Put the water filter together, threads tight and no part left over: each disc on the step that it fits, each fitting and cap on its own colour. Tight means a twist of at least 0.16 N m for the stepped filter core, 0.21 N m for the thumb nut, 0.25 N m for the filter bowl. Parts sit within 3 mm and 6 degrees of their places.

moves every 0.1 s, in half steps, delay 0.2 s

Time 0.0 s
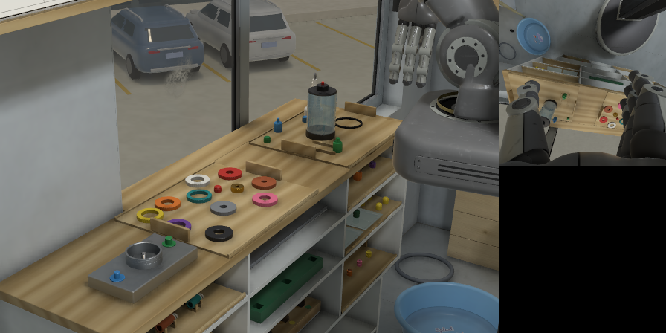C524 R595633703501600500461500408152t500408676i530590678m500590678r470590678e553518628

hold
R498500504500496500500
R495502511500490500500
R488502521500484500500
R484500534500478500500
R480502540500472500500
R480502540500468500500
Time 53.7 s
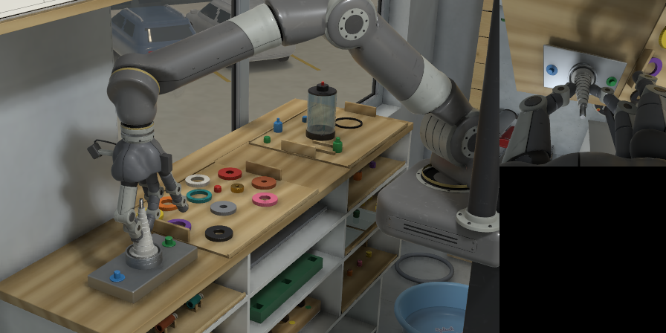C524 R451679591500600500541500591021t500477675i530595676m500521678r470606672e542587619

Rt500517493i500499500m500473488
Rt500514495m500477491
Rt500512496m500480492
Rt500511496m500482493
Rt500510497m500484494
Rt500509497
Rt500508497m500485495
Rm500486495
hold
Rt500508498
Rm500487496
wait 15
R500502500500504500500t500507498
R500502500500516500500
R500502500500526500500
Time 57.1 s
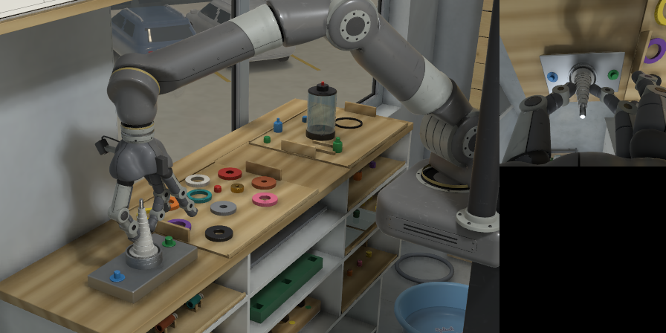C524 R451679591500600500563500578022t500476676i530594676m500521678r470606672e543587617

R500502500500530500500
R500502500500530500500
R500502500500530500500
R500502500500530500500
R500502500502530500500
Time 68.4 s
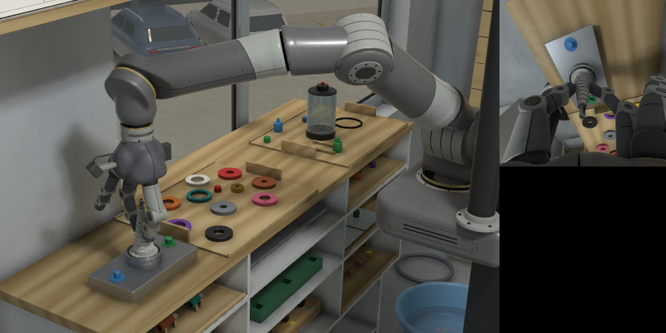C524 R450679590500600499442500581023t500476676i530616665m500522678r470618662e548596595

Ri500493504m500489497r500492505
Ri500496503r500492505
Ri500499501r500492505
Ri500503498r500492505
Rm500489496r500492504
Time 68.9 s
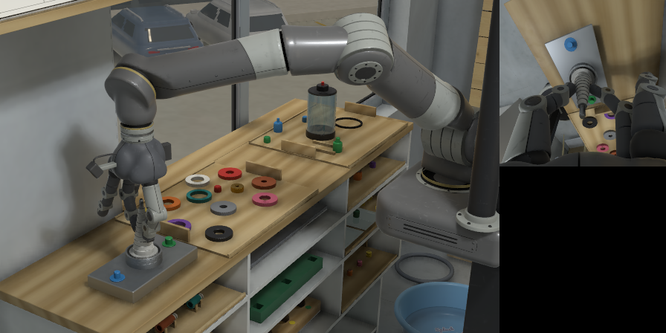C524 R450679590500600499442500581023t500476676i530605673m500522678r470607670e548596595

Rr500492504
hold
hold
hold
hold
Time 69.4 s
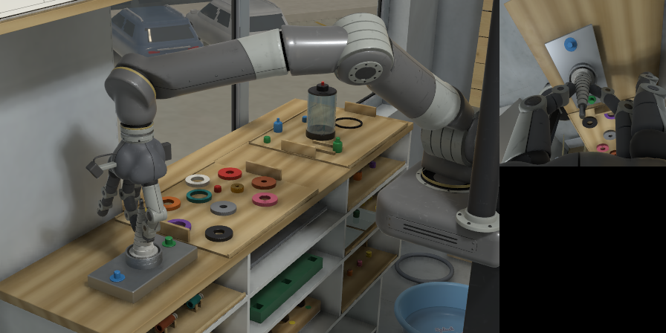C524 R450679590500600499442500581023t500476676i530605672m500522678r470595676e548596595

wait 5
R500500500500512500500
R500500500500542500500
R500500500500568500500
R500500500500576500500
R500500500500578500500
R500500500500578500500
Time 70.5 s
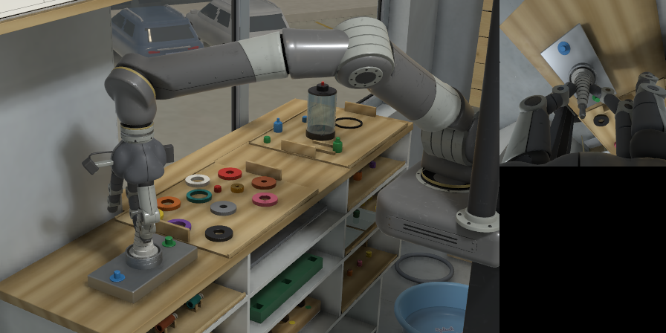C524 R450679591500600499468500595023t500476676i530605672m500522678r470595676e549598593

R500500500502576500500
R500500500502576500500
R500500500500576502500
R500500500500576502500
R500500500500576500500
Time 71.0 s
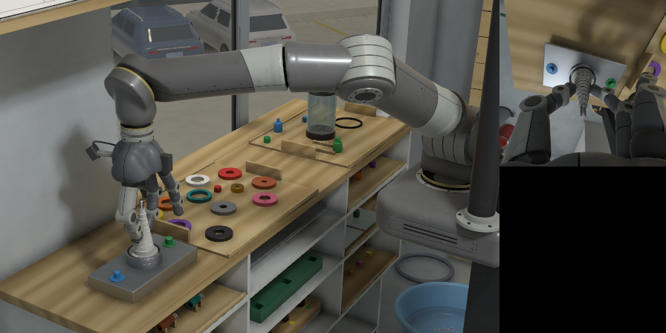C524 R451679591500600501541500591023t500476676i530605672m500522678r470595676e549603587

R500500500500576500500
R500500502500576500500
R500500500500576500500
R500500500500576500500
R500500500500576500500
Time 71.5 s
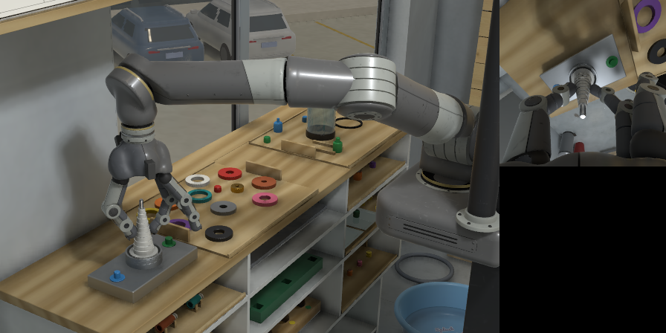C524 R452679591499600501592500539023t500476676i530605672m500522678r470595676e550610582

R500502500500576500500
R500500500500576500500
R500500500500568500500
R500502500500550500500
R500500500500534500500
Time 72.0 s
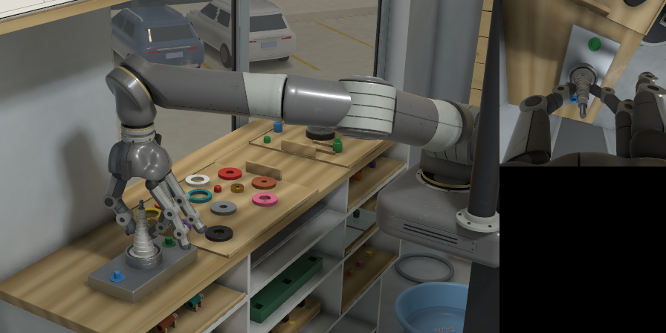C524 R452679590500600501594500465023t500476676i530605672m500522678r470595676e549618578

R500500500500528500500
R502500502500530500500
R500500502500530500500
R500502502500530500500
R500500502500530500500
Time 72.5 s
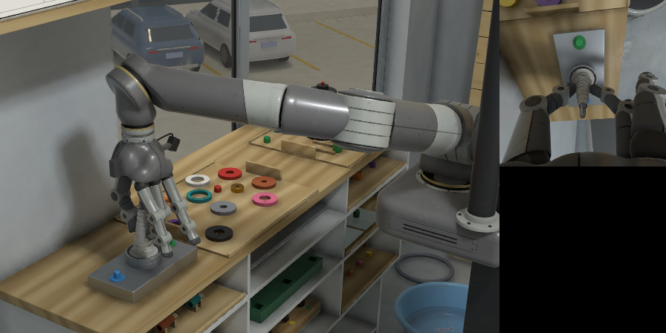C524 R452679590500600501574501433023t500476676i530605672m500522678r470595676e548622576

R500500500500520500500
R500500500500508500500
hold
hold
hold
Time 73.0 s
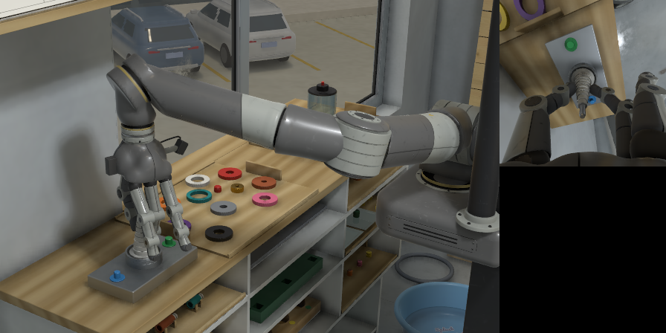C524 R452679590500600501558501419023t500476676i530605672m500522678r470595676e546632574

Rt500503499i500501499m500495499
Rt500499500i500501500m500501500
Rt500498500i500501500m500502500
Rt500497500m500503500
hold
Rt500498500i500501499r500502499
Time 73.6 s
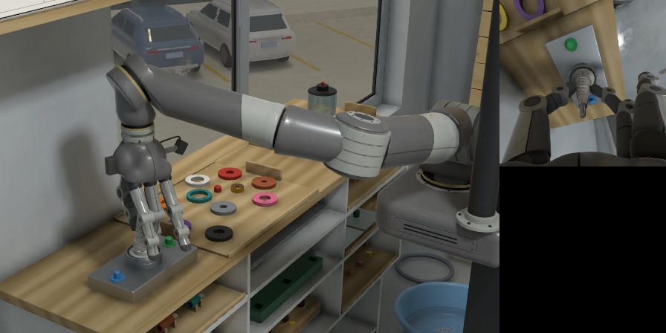C524 R452679590500600501558501419027t500474676i530605672m500524678r470595676e546632574

Rt500498500i500509494r500513493
Ri500515489m500501500r500517491
Ri500513491r500516490
Ri500507495r500516489
Ri500505496r500513490
Ri500505495r500510492
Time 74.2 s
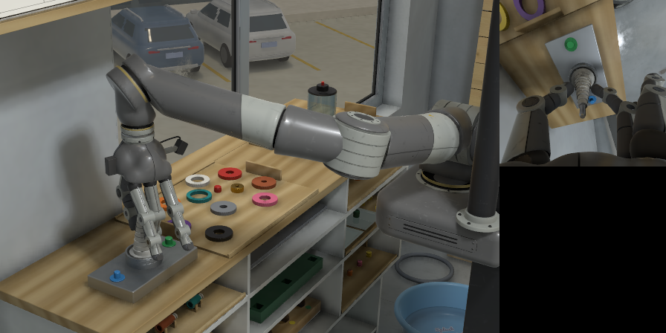C524 R452679590500600501558501419031t500472676i530615665m500526678r470612667e546632574

hold
Ri500505496
Rr500501499
Ri500504496
Ri500505496
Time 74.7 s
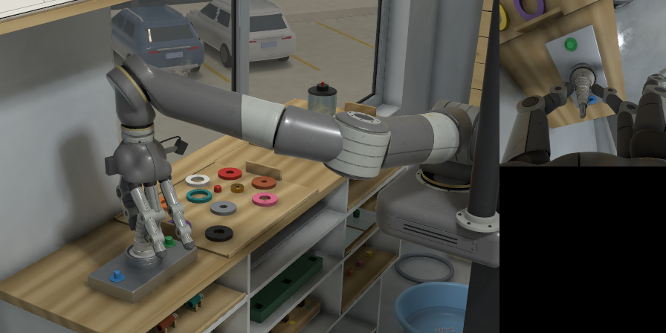C524 R452679590500600501558501419031t500471676i530618663m500526678r470624657e546632574

Ri500504496
hold
Ri500502498
R500500500500484500500
R500500500500460500500
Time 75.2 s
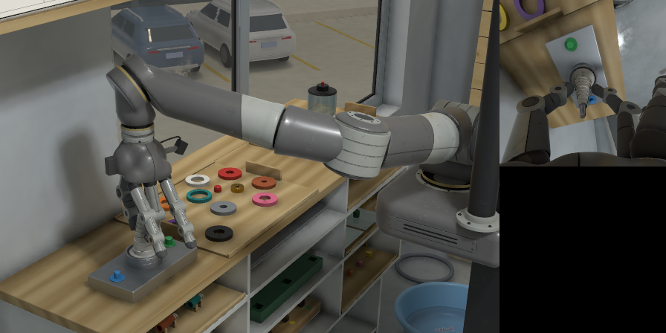C524 R452679590500600501558501419031t500471676i530623658m500526678r470624657e546632574

R500498500500444500500
R500498500500440500500
R500498500500440500500
R500498502500442500500
R502498502500442500500
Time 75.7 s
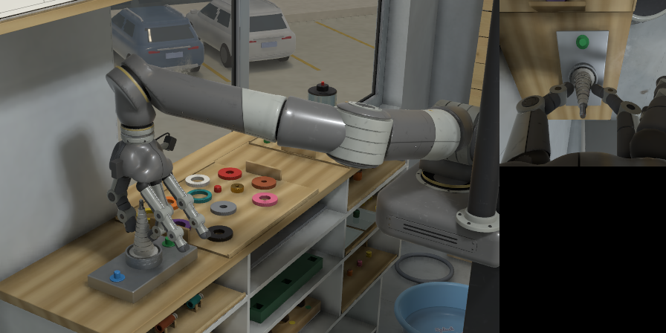C524 R452679590500600501585500447032t500471676i530624657m500526678r470624657e547627575

R502500502500442500500
R500500500500442500500
R500498500500442500500
R500498500500442500500
R500498500500442500500
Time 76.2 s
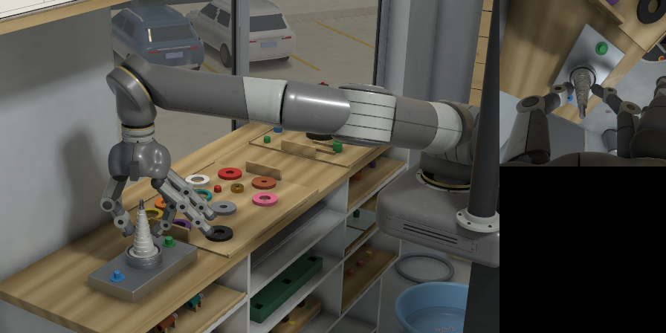C524 R452679590500600501600500502032t500471676i530624657m500526678r470624657e549619577

R500500500500442500500
R500500500500442500500
R500498500500440500500
R500498500500440500500
R500500500500442500500
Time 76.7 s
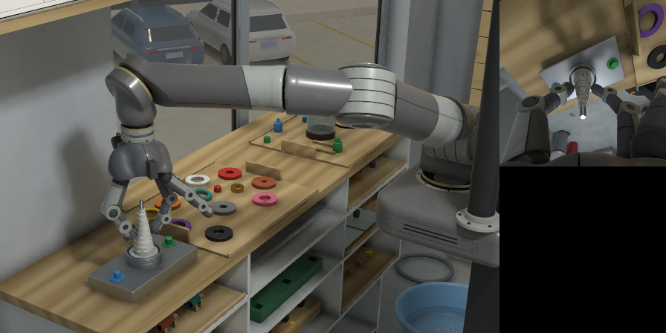C524 R451679591500600501583500557032t500471676i530624657m500526678r470624657e549612581

R502500500500442500500
R502500500498442500500
R500498502498442500500
R500498502500442500500
R500498500500442500500
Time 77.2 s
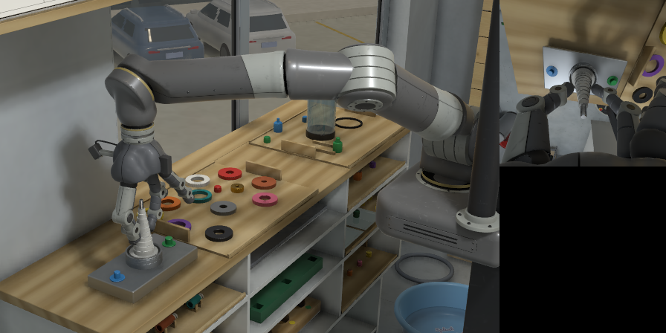C524 R451679591500600500538500593032t500471676i530624657m500526678r470624657e550605585

R500500500500442500500
R500500502500442500500
R500498500500442500500
R500498502500442500500
R500500502500440500500
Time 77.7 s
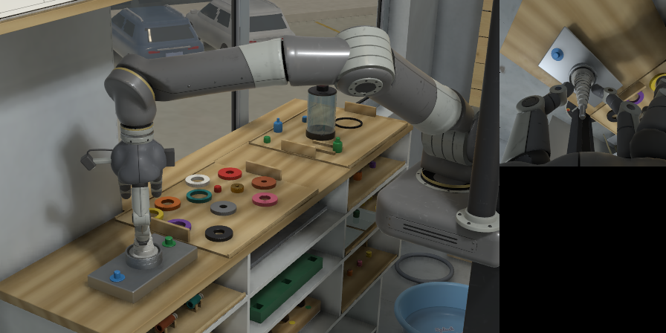C524 R451679591500600500481500598032t500471676i530624657m500526678r470624657e549599591

R500500500500456500500
hold
hold
hold
hold
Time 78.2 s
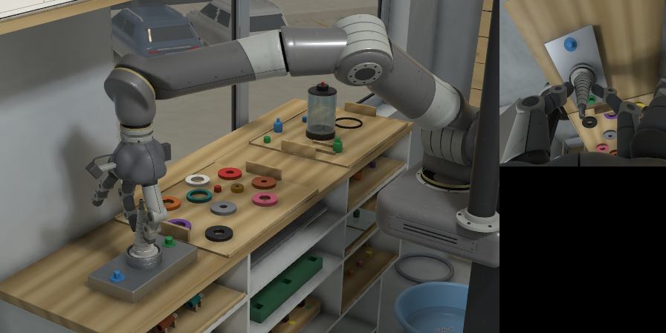C524 R450679590500600500442500581032t500471676i530624657m500526678r470624657e548596595

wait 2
Rt500505500m500495500
hold
Rt500505500m500495500
Rt500501500m500495500
Rt500503499i500499501m500496499r500499501
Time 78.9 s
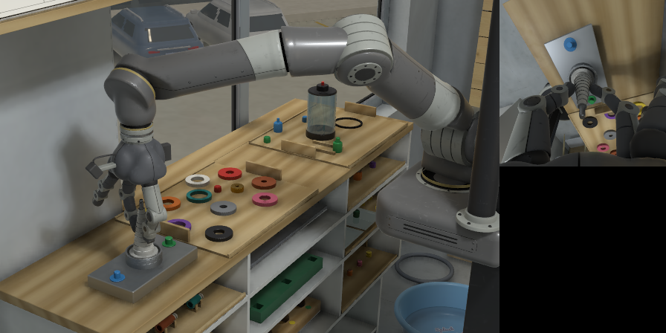C524 R450679590500600500442500582025t500474676i530624657m500522679r470624657e548596595

Rt500506498i500495505m500492497r500495505
Rt500508497i500493506m500488495r500493506
Rt500508497i500493506r500492506
Rt500509497i500492506m500488496r500492506
Ri500492506r500492506
Ri500492506r500492505
Ri500492505r500492505
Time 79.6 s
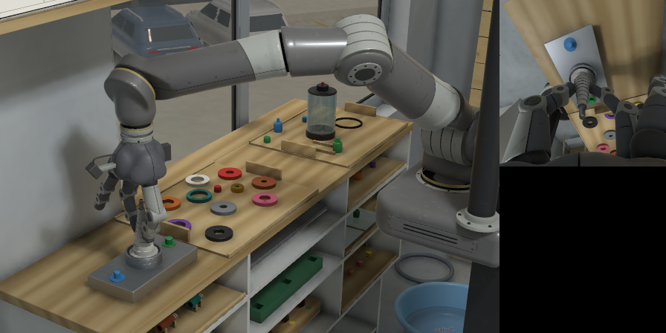C524 R450679590500600500442500582023t500475676i530615665m500521678r470615665e548596595

Ri500492505r500492505
Rr500492505
Ri500494504r500492505
hold
hold
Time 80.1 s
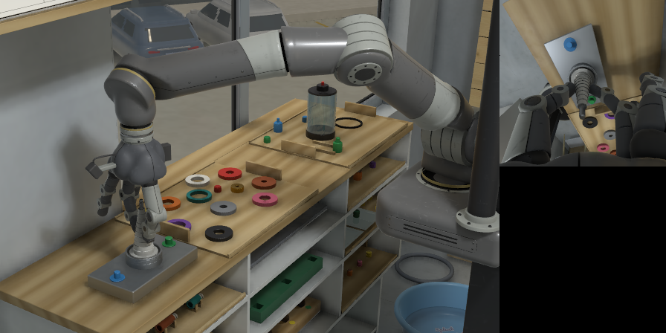C524 R450679590500600500442500582023t500475676i530604672m500521678r470602673e548596595

Ri500500499r500499500
hold
hold
Ri500496502r500498501
Ri500494503r500497501
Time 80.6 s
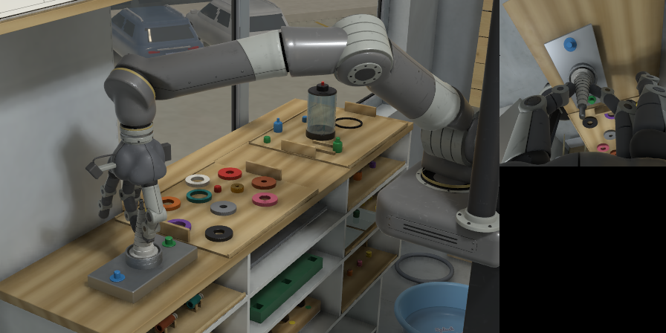C524 R450679590500600500442500582023t500475676i530601674m500521678r470598675e548596595

hold
hold
hold
hold
R502498500500506500500
R502498500500536500500
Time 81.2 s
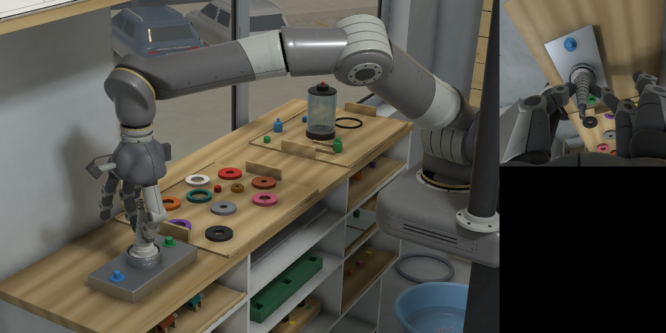C524 R450679590500600500442500582023t500475676i530596676m500521678r470595676e548596595

R500500502500564500500
R500500500500576500500
R502498500500578500500
R502500500500576500500
R500500500500576500500
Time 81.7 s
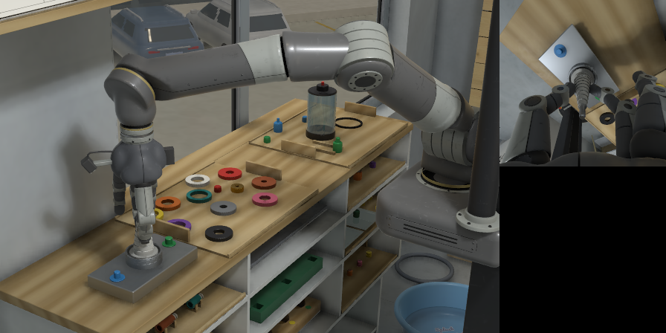C524 R451679591500600500480500598023t500476676i530596676m500522678r470595676e549599592

R500500500500576502500
R502500500500576502500
R500498500500576500500
R500500500500576500500
R500500500500576500500
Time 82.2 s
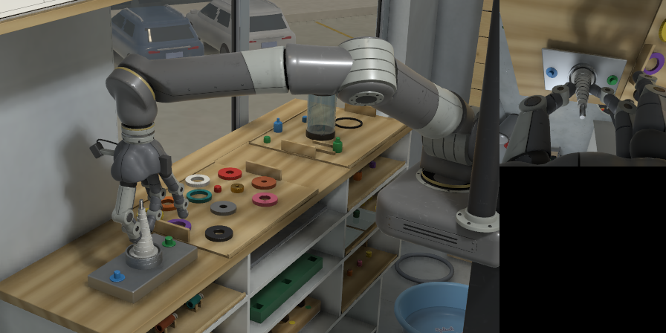C524 R451679591499600500558500581023t500476676i530596676m500522678r470595676e550605585

R502500500500576500500
R500500500500576500500
R500500500500576500500
R500500500500576500500
R500500500500576500500
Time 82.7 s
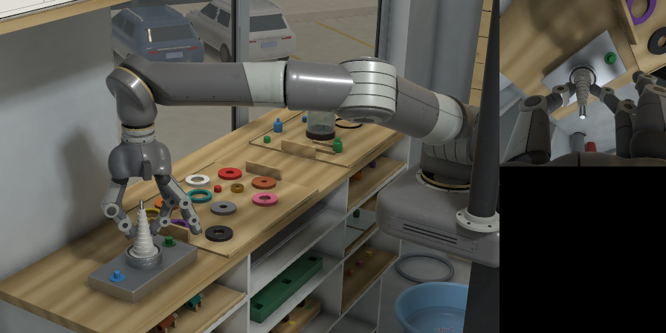C524 R452679591499600501596500527023t500476676i530596676m500522678r470595676e550611581

R500500500500576500500
R502500500500570500500
R502500500500552500500
R500500500500536500500
R500500500500530500500
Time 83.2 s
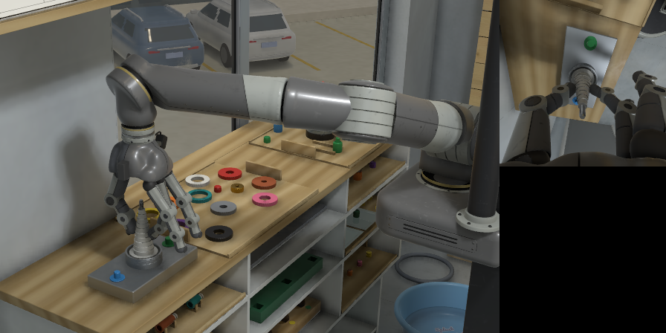C524 R452679590500600501588500452022t500476676i530596676m500522678r470595676e549620577

R500500502500528500500
R500500502500528500500
R500500502500528500500
R500500500500530500500
R500500500502526500500
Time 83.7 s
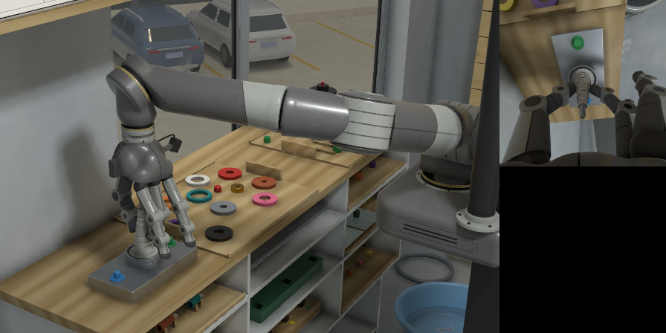C524 R452679590500600501572500430023t500476676i530596676m500522678r470595676e548623576

hold
R500500500498502500500
hold
R500500500500500500500
Rt500505498i500499500m500492497
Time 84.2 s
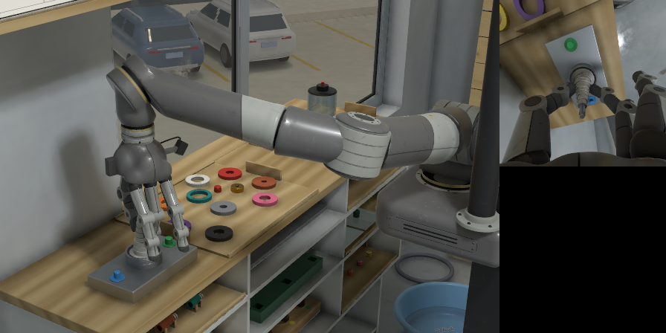C524 R452679590500600501558501419023t500476676i530596676m500522678r470595676e546632574

Rt500501500i500499500m500498500
Rt500499500i500501500m500501500
Rt500498500i500501500m500502500
Rt500497500m500503500
Rt500497500
hold
Rt500499500i500513493m500502500r500513493
Ri500517490r500520489
Ri500516490r500520488
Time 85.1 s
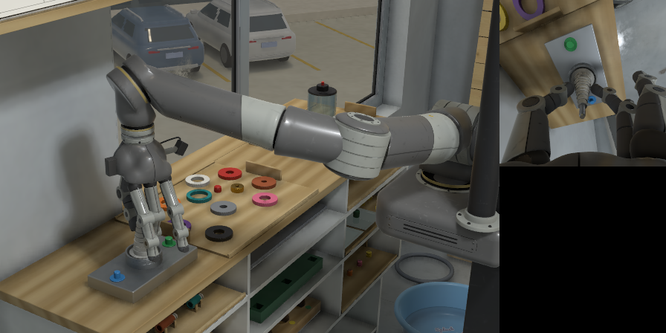C524 R452679590500600501558501419030t500472676i530596676m500525678r470595676e546633574

Ri500515489r500517488
Ri500513490r500511491
Ri500510492r500508494
hold
Ri500503498r500502498
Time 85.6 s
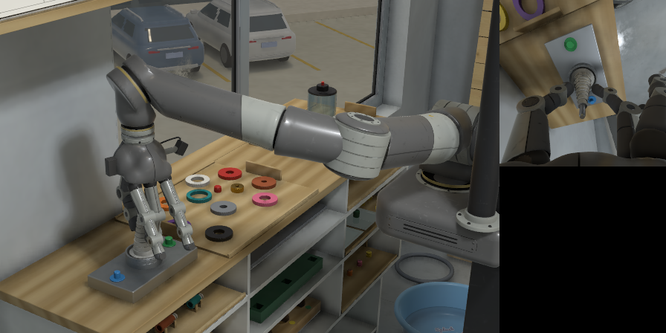C524 R452679590500600501558501419032t500472676i530619662m500527678r470620661e546633574

hold
hold
R500500500500492500500
R500500500500470500500
R500498502500448500500
R500498500500442500500
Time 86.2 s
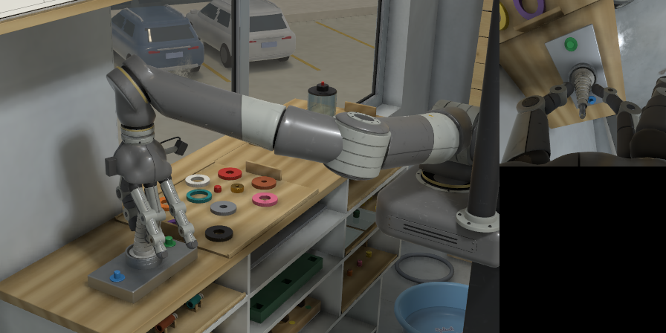C524 R452680590500600501563501422032t500472676i530625657m500527678r470624657e547631574

R500498500500440500500
R500500500500440500500
R502500500500442500500
R502498500500442500500
R500498500500442500500
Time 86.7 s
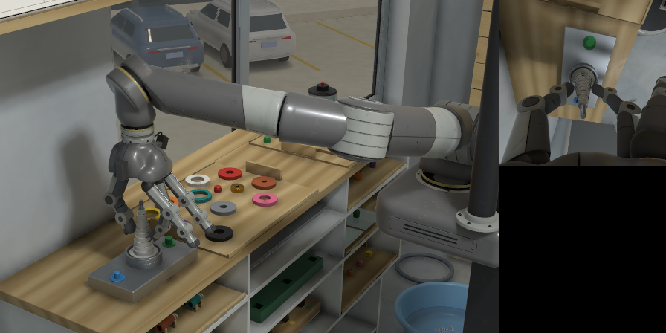C524 R452679590500600501593500464032t500472676i530625657m500527678r470624657e548625575

R500500502500442500500
R500500502500442500500
R500498500500442500500
R500498500500442500500
R500498500500440500500
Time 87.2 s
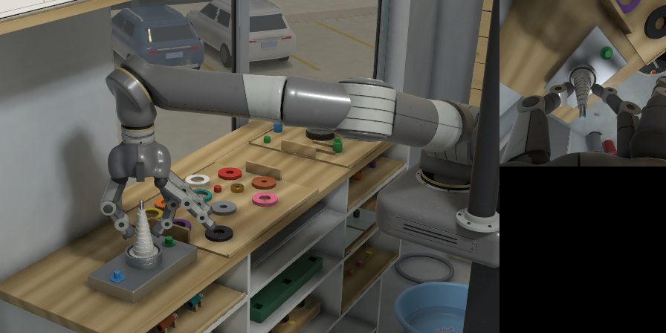C524 R452680591500600501598500520032t500472676i530625657m500527678r470624657e549617578

R500500500500442500500
R500500500500442500500
R500498500500442500500
R502498500500442500500
R502500500500442500500
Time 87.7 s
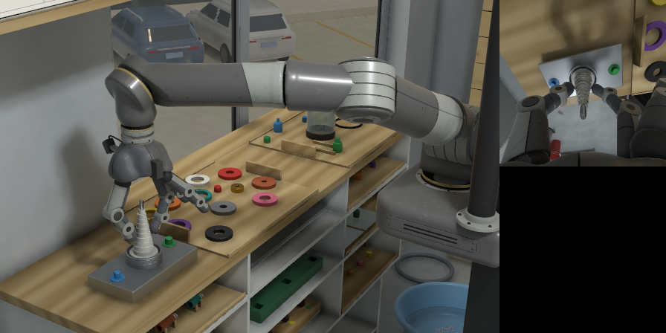C524 R451680591500600501570500571032t500472676i530625657m500527678r470624657e549610582

R500500500500442500500
R500498502500442500500
R500498502500442500500
R500500500500440500500
R500500500500442498500
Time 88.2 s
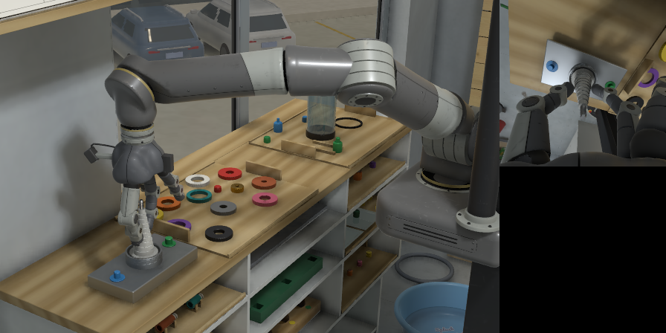C524 R451679591499600500520500598032t500472676i530625657m500527678r470624657e550603587

R500500500500442498500
R500498500498442500500
R500498502498442500500
R500500500500448500500
R500500500500472500500
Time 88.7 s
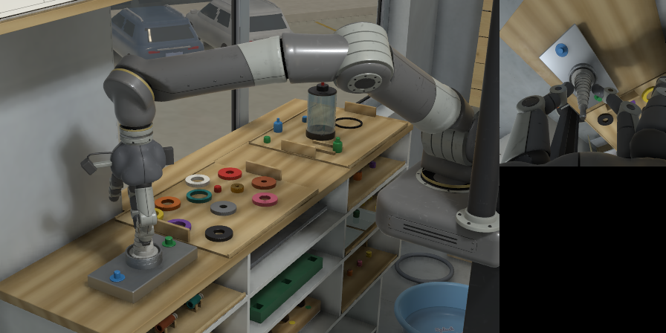C524 R450679590500600500463500593032t500472676i530625657m500527678r470624657e548598592

hold
R502498502
hold
hold
hold
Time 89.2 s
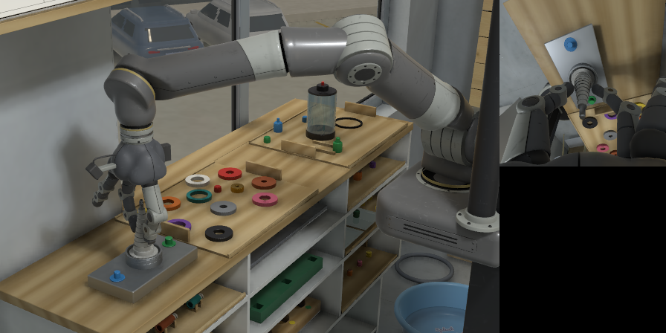C524 R450679590500600500442501581032t500472676i530625657m500527678r470624657e548596595

hold
Rt500505500m500494500
hold
Rt500505500m500494500
Rt500501499m500498499
Rt500503499i500499501m500494498r500499502
Rt500506498i500495504m500489496r500495505
Rt500508497i500492507m500487495r500493506
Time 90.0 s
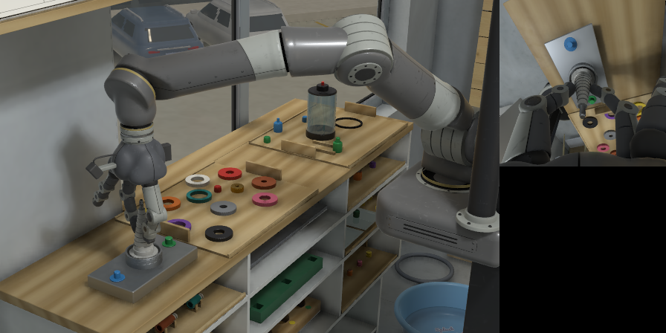C524 R450679590500600500442501581025t500475676i530625657m500523678r470624657e548596595

Rr500493506
Rt500508498i500492506r500492506
Rt500508498i500492506m500488496r500492506
Ri500492506r500492506
Ri500492505r500492505
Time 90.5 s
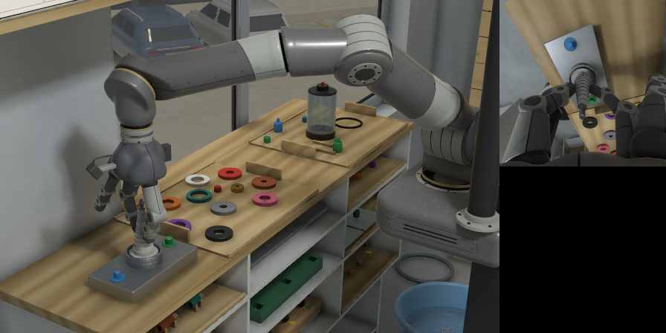C524 R450679590500600500442501581023t500476676i530615665m500522678r470615665e548596595

Ri500494504r500492505
Ri500497502
Ri500497502r500494503
hold
Ri500499500r500496502
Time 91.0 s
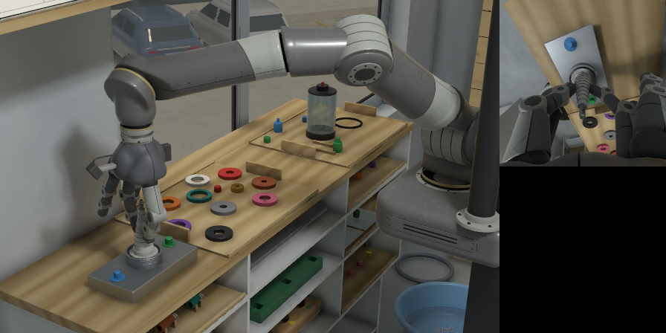C524 R450679590500600499442501581023t500476676i530607671m500522678r470604672e548596595

Rr500496502
Ri500499500r500496502
Ri500496502
hold
Ri500495502r500498501
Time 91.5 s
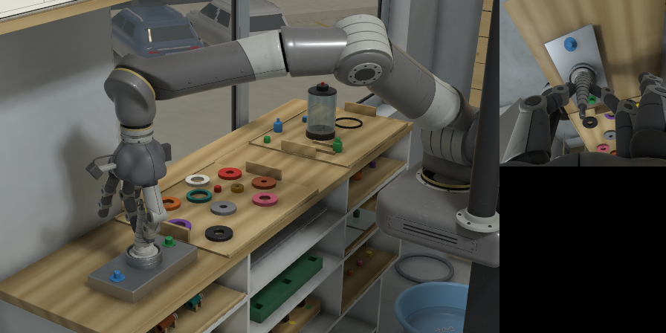C524 R450679590500600499442501581023t500476676i530603673m500522678r470597675e548596595

hold
Ri500496501
Ri500496502
hold
R500500500500510500500
R500500500500540500500
R500500500500566500500
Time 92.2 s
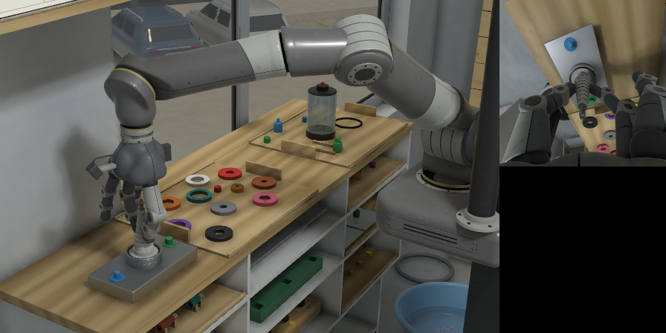C524 R450679590500600499443501582023t500476676i530595676m500522678r470596676e548596595

R502500500502576500500
R502500500502576500500
R500500500500576502500
R500500500500576502500
R500500500500576500500
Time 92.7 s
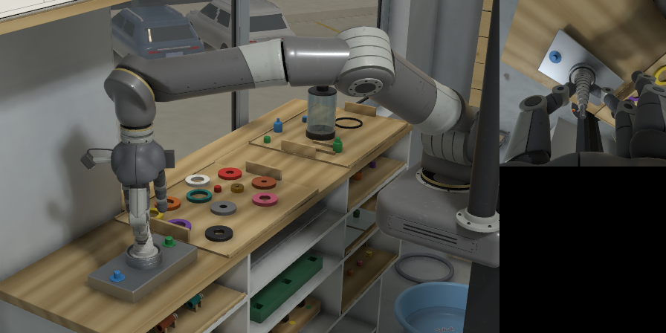C524 R451679591500600500504500600023t500476676i530594677m500522678r470596676e549600590

R500500500500576500500
R500500500500576500500
R500500500500576500500
R500500500500576500500
R500500500500576500500
